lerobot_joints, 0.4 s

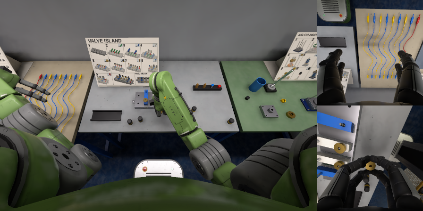R joints -30 -31 87 52 128 137 -38, 404 -7 98, 0 0 -100, -96 -29 0, 0, tips 18 -5 146, 18 6 146, -18 6 146, -18 -5 146. L joints 50 15 84 17 67 -156 -72, 402 576 251, 0 0 -100, 0 100 0, 126, tips 18 74 147, 18 -74 147, -18 -74 147, -18 74 147. Torso joints 766. Base. Head 0 62. Camera 97 2 744, 47 0 -88, 0 -100 0
{"right_j1.pos": -30.3, "right_j2.pos": -31.3, "right_j3.pos": 86.8, "right_j4.pos": 52.0, "right_j5.pos": 128.2, "right_j6.pos": 137.1, "right_j7.pos": -38.4, "right_grip.pos": 0, "right_thumb_x.pos": 18.3, "right_thumb_y.pos": -4.7, "right_thumb_z.pos": 145.6, "right_index_x.pos": 18.4, "right_index_y.pos": 6.0, "right_index_z.pos": 145.9, "right_middle_x.pos": -18.4, "right_middle_y.pos": 6.1, "right_middle_z.pos": 146.1, "right_ring_x.pos": -18.4, "right_ring_y.pos": -4.5, "right_ring_z.pos": 146.0, "left_j1.pos": 49.6, "left_j2.pos": 15.2, "left_j3.pos": 84.2, "left_j4.pos": 16.6, "left_j5.pos": 67.2, "left_j6.pos": -156.3, "left_j7.pos": -72.4, "left_grip.pos": 100, "left_thumb_x.pos": 18.4, "left_thumb_y.pos": 74.0, "left_thumb_z.pos": 146.6, "left_index_x.pos": 18.4, "left_index_y.pos": -74.1, "left_index_z.pos": 146.5, "left_middle_x.pos": -18.4, "left_middle_y.pos": -74.1, "left_middle_z.pos": 146.5, "left_ring_x.pos": -18.4, "left_ring_y.pos": 74.1, "left_ring_z.pos": 146.5, "t1.pos": 766.1, "forward.pos": 0.0, "left.pos": 0.0, "turn_left.pos": 0.0, "pan.pos": 0.0, "tilt.pos": 62.0}

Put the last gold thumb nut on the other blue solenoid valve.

{"right_j1.pos": -23.2, "right_j2.pos": -25.5, "right_j3.pos": 86.1, "right_j4.pos": 47.6, "right_j5.pos": 127.5, "right_j6.pos": 138.1, "right_j7.pos": -94.9, "right_grip.pos": 0, "right_thumb_x.pos": 18.1, "right_thumb_y.pos": 7.5, "right_thumb_z.pos": 139.5, "right_index_x.pos": 18.4, "right_index_y.pos": -12.7, "right_index_z.pos": 136.5, "right_middle_x.pos": -18.4, "right_middle_y.pos": -13.5, "right_middle_z.pos": 136.1, "right_ring_x.pos": -18.4, "right_ring_y.pos": 15.1, "right_ring_z.pos": 135.7, "left_j1.pos": 49.6, "left_j2.pos": 14.9, "left_j3.pos": 84.1, "left_j4.pos": 16.9, "left_j5.pos": 67.1, "left_j6.pos": -156.2, "left_j7.pos": -72.6, "left_grip.pos": 100, "left_thumb_x.pos": 18.4, "left_thumb_y.pos": 74.0, "left_thumb_z.pos": 146.6, "left_index_x.pos": 18.4, "left_index_y.pos": -74.1, "left_index_z.pos": 146.5, "left_middle_x.pos": -18.4, "left_middle_y.pos": -74.1, "left_middle_z.pos": 146.5, "left_ring_x.pos": -18.4, "left_ring_y.pos": 74.1, "left_ring_z.pos": 146.5, "t1.pos": 768.3, "forward.pos": 0.1, "left.pos": 0.0, "turn_left.pos": 0.0, "pan.pos": 0.0, "tilt.pos": 61.9}
